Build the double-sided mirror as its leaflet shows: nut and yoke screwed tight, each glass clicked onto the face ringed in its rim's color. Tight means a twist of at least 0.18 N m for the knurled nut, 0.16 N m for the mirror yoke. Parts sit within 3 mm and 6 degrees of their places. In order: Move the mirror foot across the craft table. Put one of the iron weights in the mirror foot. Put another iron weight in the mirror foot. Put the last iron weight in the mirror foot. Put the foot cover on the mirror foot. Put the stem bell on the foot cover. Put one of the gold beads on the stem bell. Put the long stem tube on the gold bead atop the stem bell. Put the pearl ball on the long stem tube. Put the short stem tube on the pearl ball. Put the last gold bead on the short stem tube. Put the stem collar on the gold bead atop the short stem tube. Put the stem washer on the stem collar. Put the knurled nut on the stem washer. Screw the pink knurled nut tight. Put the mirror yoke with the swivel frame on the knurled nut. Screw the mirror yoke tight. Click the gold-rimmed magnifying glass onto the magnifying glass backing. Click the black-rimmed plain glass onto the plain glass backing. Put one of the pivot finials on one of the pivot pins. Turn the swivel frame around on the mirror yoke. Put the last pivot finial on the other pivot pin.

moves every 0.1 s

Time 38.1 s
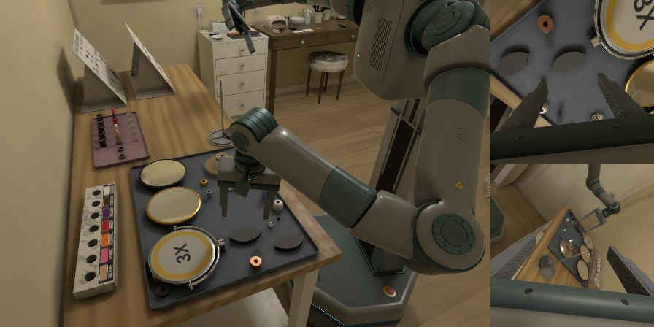C535 R499576562520533408443428461128e569541638 L502635385495598521400495497089e575592331

L503526475501469492500
L502529487501483496500
L501524494
L502515498
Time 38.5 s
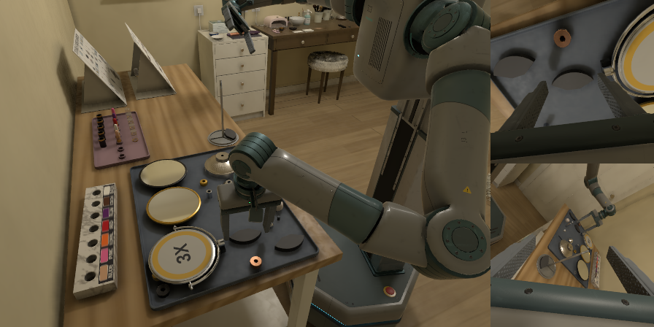C535 R499576562520533408443428461128e569541638 L502644380496598521403501476089e580594330

hold
L501501500
hold
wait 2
L501502501
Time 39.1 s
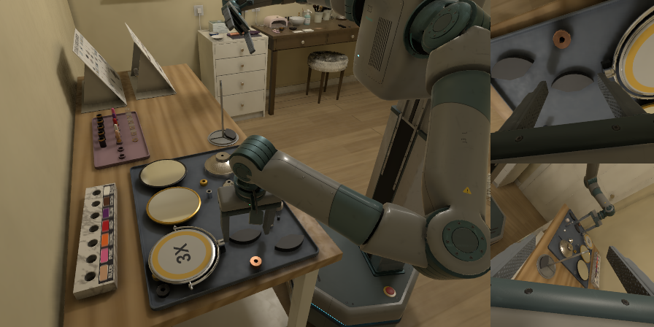C535 R499576562520533408443428461128e569541638 L502645380496598521403501476089e581595331

L501506502499500501500
L501510502
L501511501
L501508499
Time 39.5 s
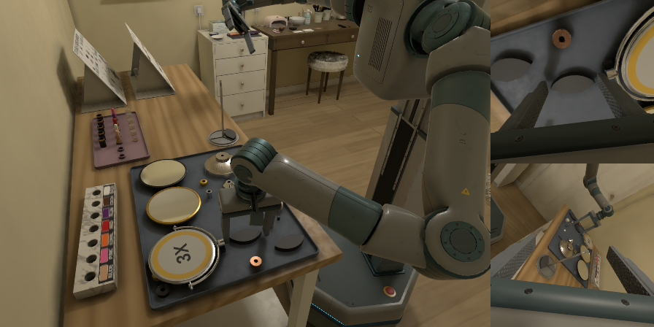C535 R499576562520533408443428461128e569541638 L502648381495598520403500476089e581596331

hold
hold
hold
L501499500500500500460
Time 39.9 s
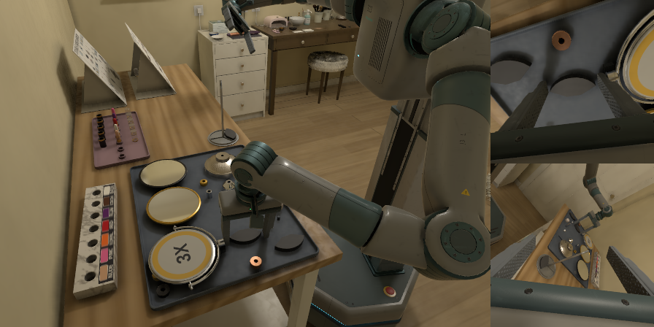C535 R499576562520533408443428461128e569541638 L502649381495598520403500476089e582596331

L501499500500500500460
L501499500500500500460
L501499500500500500490
L501497500500500500490
L501485500500500500490
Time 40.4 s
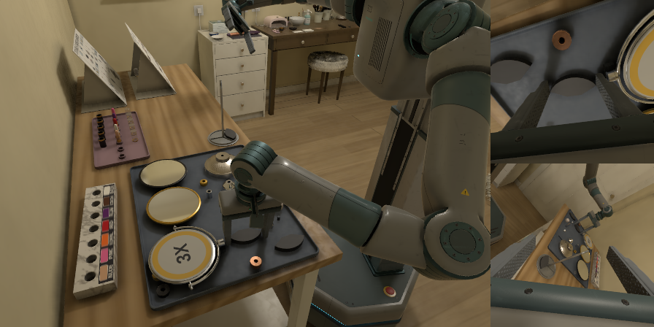C535 R499576562520533408443428461128e569541638 L502649381495598520403500476083e581596331

L500471502
L498457512500502500500
L496454526501504500500
L492464544501506500500e460492513
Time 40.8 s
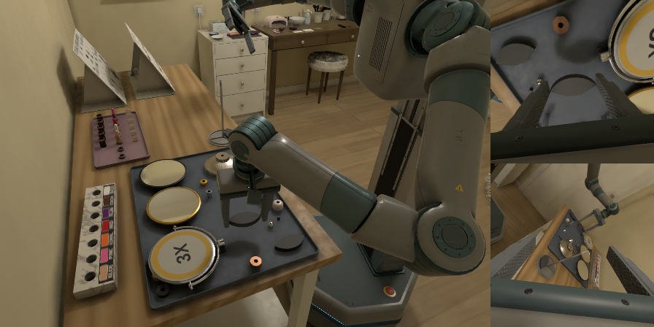C535 R499576562520534408443428461128e569541638 L501635386495598520402500479083e576593331

L489480555500507500500e455498521
L487492563500507500500e453503528
L487497565501507500500e454502530
L487498566501507500500e455502533
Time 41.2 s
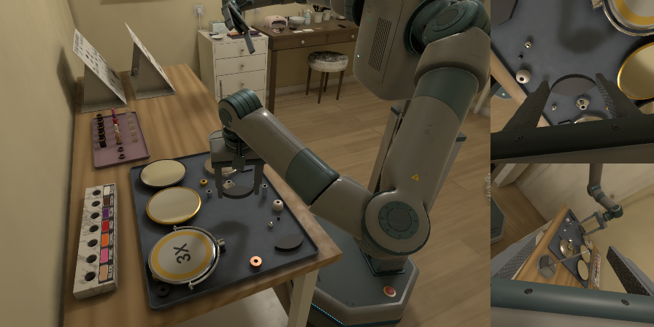C535 R499576563520533408443428461128e569541638 L496633407498598520401500487083e561593340

L488498565501508500500
L488499566501508501500
L488499566500509501500
L488499566500509501500e459501546
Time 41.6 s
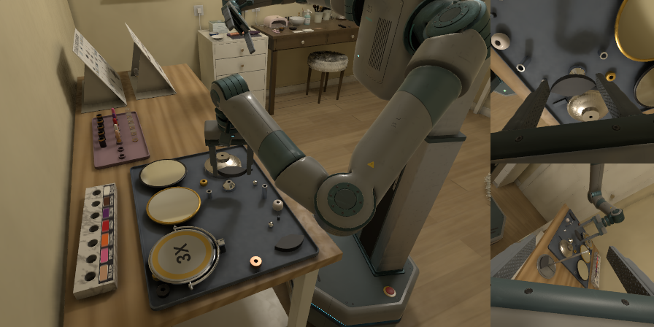C535 R499576563520534408443428461128e569541638 L492633430500598520400500497083e546595354

L488499565500508500500e459493544
L488498564501508500500e462492545
L488499563501508500500e466495549
L488499563501508501500
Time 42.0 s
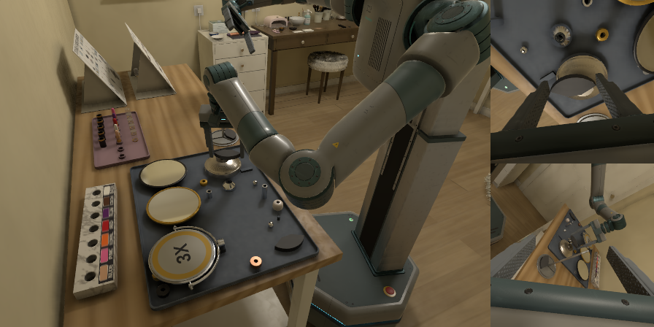C535 R499576563520533408443428461128e569541638 L487633452502598520400501507083e533593369

L488498564501507501500
L488498565501506501500
L488498565500506501500
L488498563500505501500
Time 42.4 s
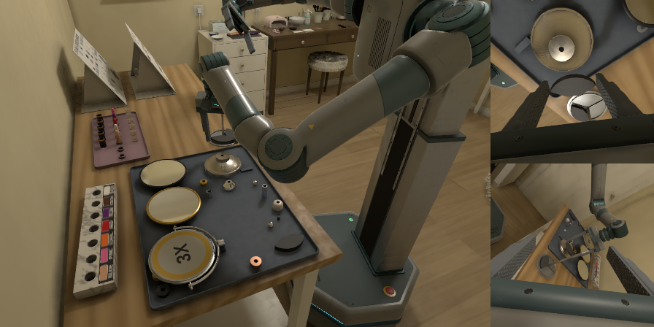C535 R499576563520534408443428461128e569541638 L482633474503598520401501514083e523592389

L490499559500504501500
L491500550
L493505541
L497515531
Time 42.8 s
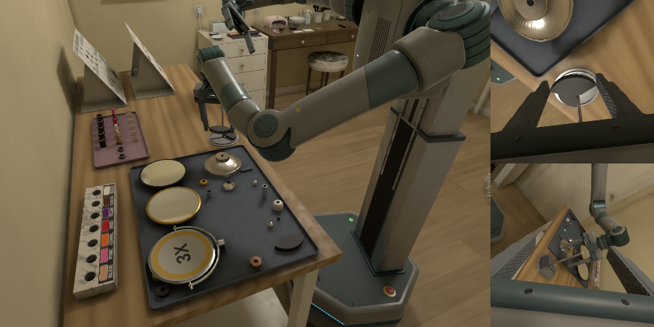C535 R499576563520533408443428461128e569541638 L479635492504598520401500517083e518590406

L501526524
L503532517
L504530513
L503519507
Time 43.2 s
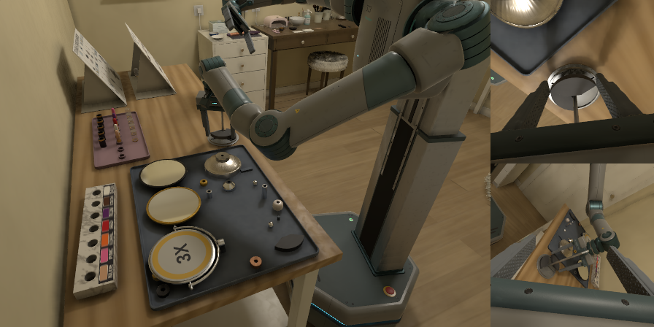C535 R499576563520533408443428461128e569541638 L479645498503598520401500517083e520593412

L502508503
hold
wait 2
L501500498501500500500
L501501497
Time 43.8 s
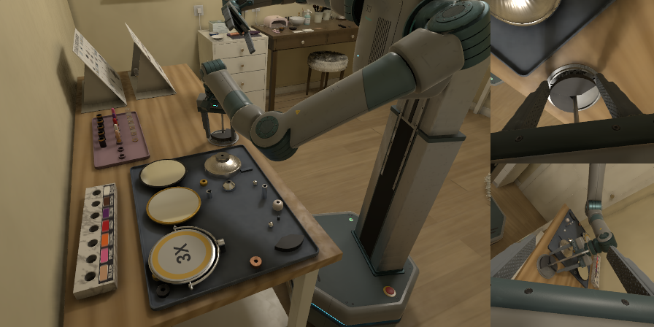C535 R499576563520533408443428461128e569541638 L479646498503598520401500517083e521595413

L500502496
L500502496501500500500
hold
hold
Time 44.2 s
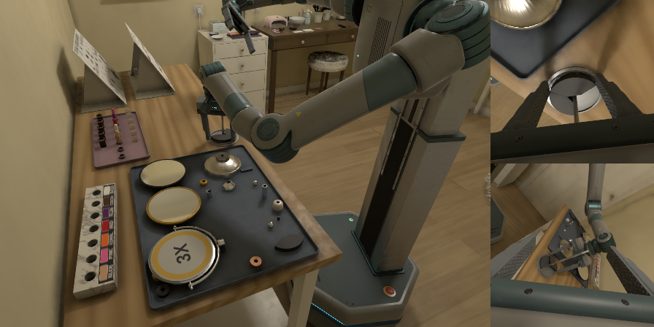C535 R499576563520533408443428461128e569541638 L479648497503598521401500517083e521595412

hold
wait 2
L501500500
L501501500
L501502500
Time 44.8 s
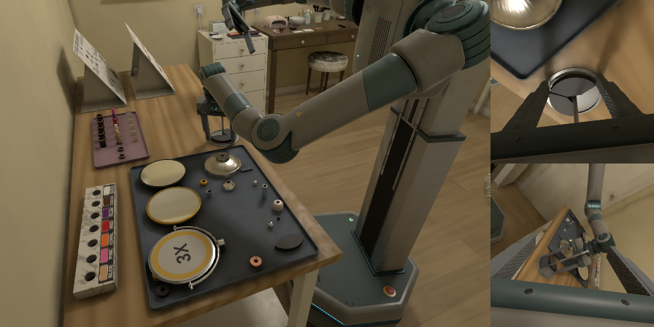C535 R499576563520533408443428461128e569541638 L479648498503598521401500517083e521596412

hold
L501500499
hold
hold
L501499499500500500514
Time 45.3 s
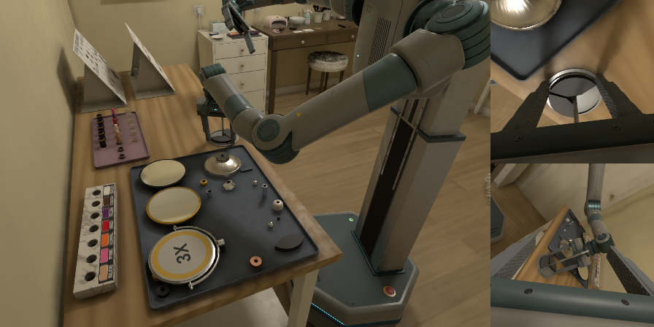C535 R499576563520533408443428461128e569541638 L479649498503598521401500517083e522596412

L501499499500500500506
hold
hold
L501493498
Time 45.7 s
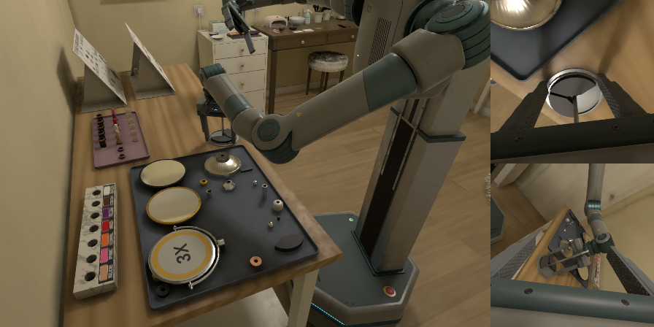C535 R499576563520533408443428461128e569541638 L479649498503598521401500517089e521596412

L500483496
L500470490
L500462482
L506465469500501500503
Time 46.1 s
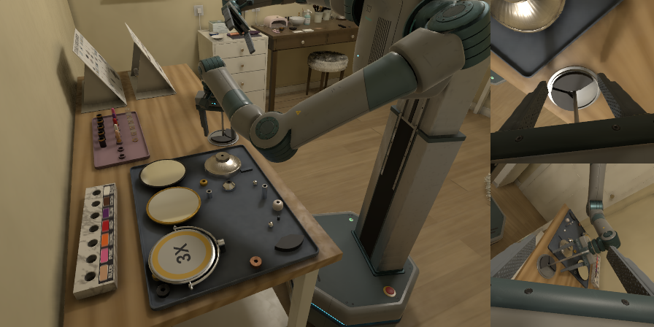C535 R499576563520533408443428461128e569541638 L479641495503598521401500517089e520593409

L514475454500503500500
L524488442499506499490
L529495436498510499500
L531498435497512500495
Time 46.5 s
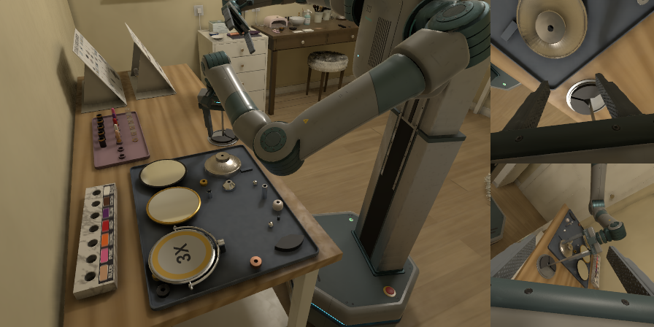C535 R499576562520533408443428461128e569541638 L485635478504598520403499522082e522592393

L531499434497514500500e514489439
L531499434497516500493e516484438
L530499434496517500500e518483440
L530498434496518501494
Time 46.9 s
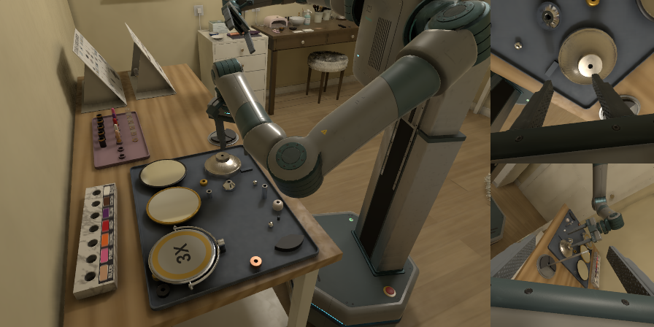C535 R499576563520533408443428461128e569541638 L495635456506599516408499539070e528589372

L530499434496519501500
L529498433496520501493
L529499433496520501500
L528499433496520502493
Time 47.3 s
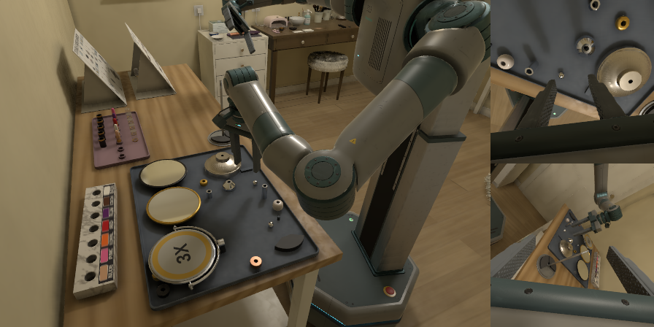C535 R499576563520533408443428461128e569541638 L504634434506599510419499559057e539584353

L528499433497519502500
L529498434497519502500
L529497434497519502500
L530497435497518503500
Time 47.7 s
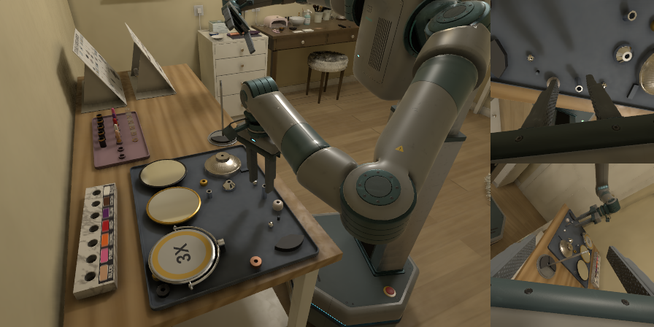C535 R499576562520533408443428461128e569541638 L514634411505600505435499576050e554578335

L529498435497517503500
L529499435498516503500
L528500435498515502500
L525508442498512502500
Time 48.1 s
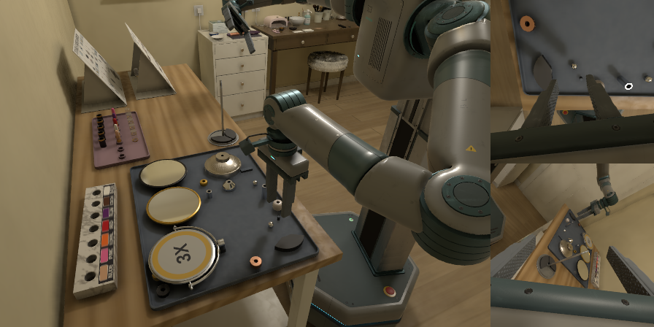C535 R499576562520533408443428461128e569541638 L524634389502600502451500587050e574569321

L519519455499510502500e543479480
L513528471499507501500e528491489
L507530485
L503525495
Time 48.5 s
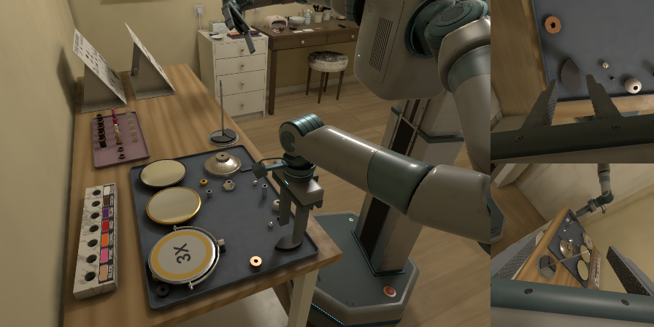C535 R499576562520533408443428461128e568541638 L529641377501600500459500591050e586564315

hold
L501506500
hold
hold
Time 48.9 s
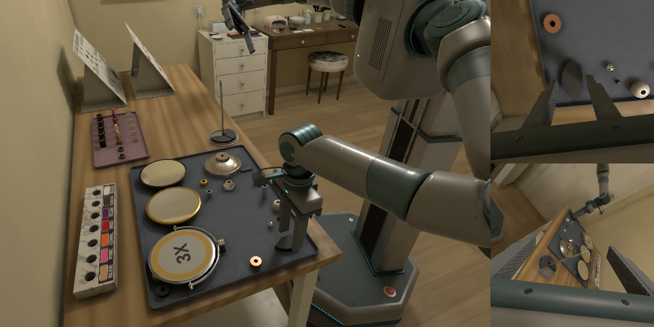C535 R499576562520533408443428461128e568541638 L529645377501600500459500591050e587566316

hold
L502503500500500501500
L502508501
L503512500
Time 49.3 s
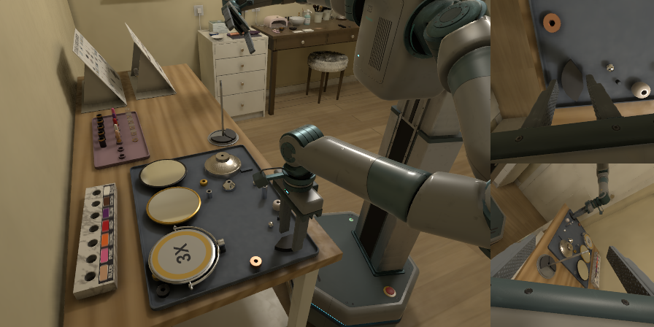C535 R499576562520533408443428461128e568541638 L529646377500600500459500591050e587566316

L502513500
L501509500
hold
L501501500
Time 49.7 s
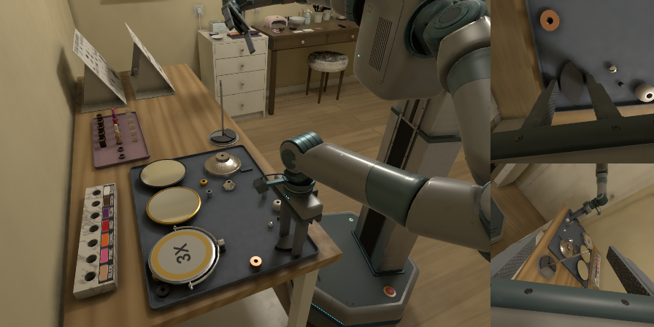C535 R499576562520534408443428461128e568541638 L529650377500600500459500591050e587568316

hold
L501500499500501500460
L501499499500501500460
L501499499500500500461
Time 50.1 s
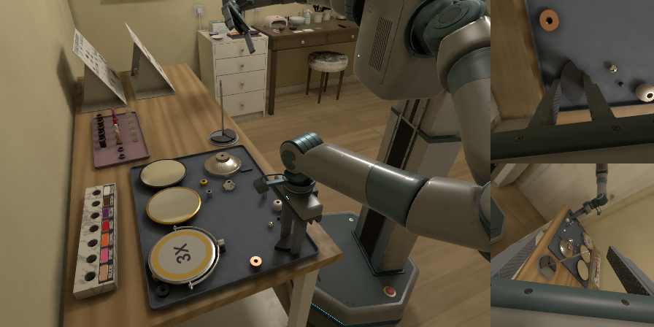C535 R499576562520533408443428461128e568541638 L529650377500600500460500592039e587568316

hold
L499499499
L497497499
L495497499
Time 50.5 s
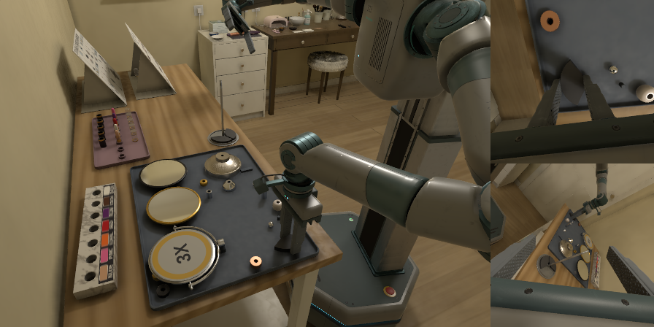C535 R499576562520534408443428461128e568541638 L529650377500600500460500592039e587568316

L493497498
L493498497
L493500497500499501500
L495501498
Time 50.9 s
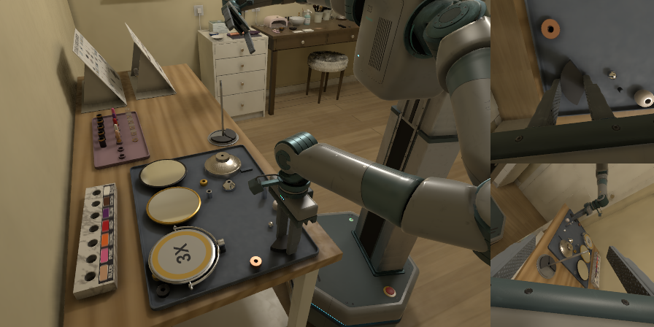C535 R499576562520534408443428461128e568541638 L526650376500600500459500591039e586568317

hold
hold
hold
hold
L500499499500500500515
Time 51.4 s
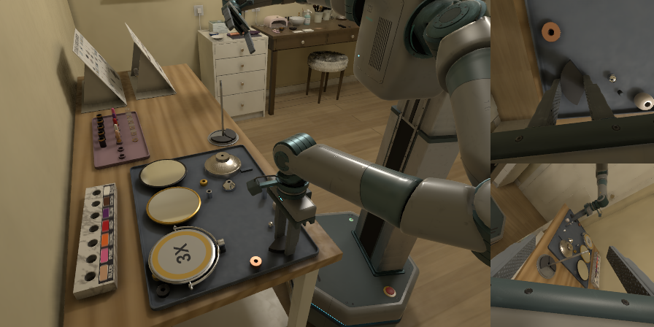C535 R499576562520534408443428461128e568541638 L526650376500600500459500591039e585568317

L500499499500500500511
hold
hold
L502494499
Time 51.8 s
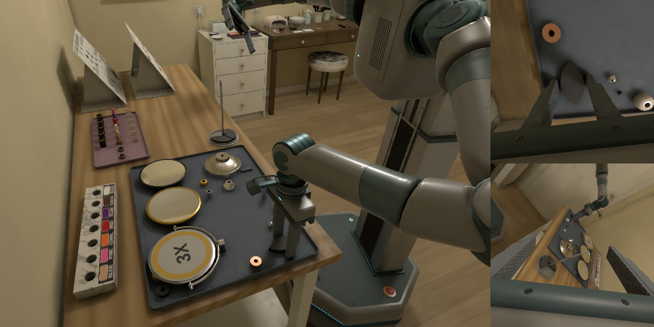C535 R499576562520533408443428461128e568541638 L525650376500600500459500591050e585568317

L503484498
L503480497501495500508
L503486497501485498500
L503494499502473497514
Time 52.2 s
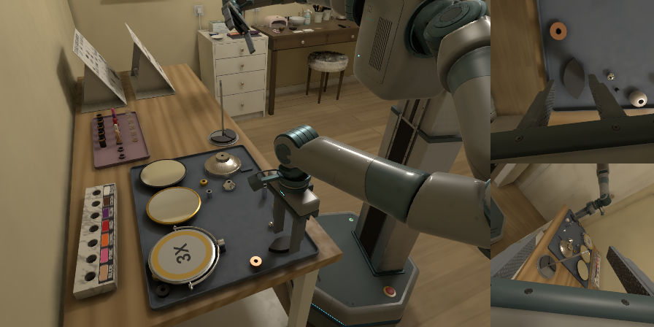C535 R499576562520533408443428461128e568541638 L526645375501600501450500587069e586566316

L502498499503464496500
L502499500504459496511
L502500500505457496500
L501500501505456497507e507496497
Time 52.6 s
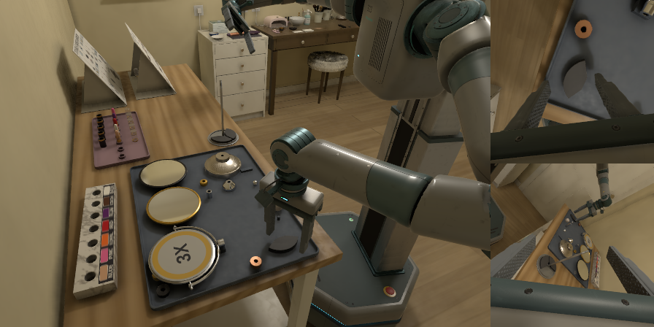C535 R499576562520533408443428461128e568541638 L526645375504600507416499554087e588567316

L501499501506456498500
L500499500506456498506
L501499500506456499500
L500499501506457500500
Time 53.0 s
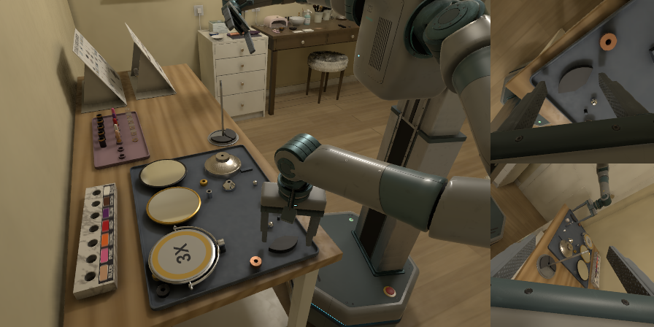C535 R499576562520533408443428461128e568541638 L526645375500599515400499504093e592564314

L500499500506458500500
L499499499506464501500
L501500497504472501500
L501500497503482501504
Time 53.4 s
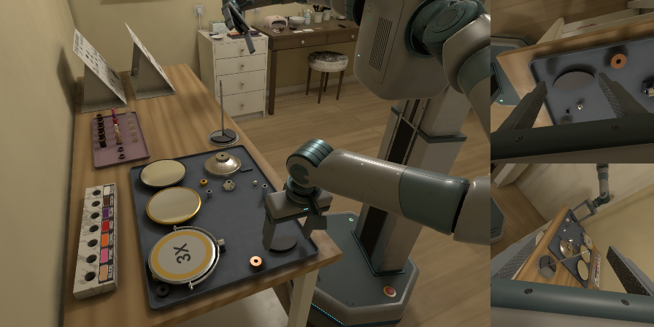C535 R499576562520533408443428461128e568541638 L526645375492598519407499464093e598562313

L501499498502490500500
L501499498501496500500
L501499500500499500497
L501500500
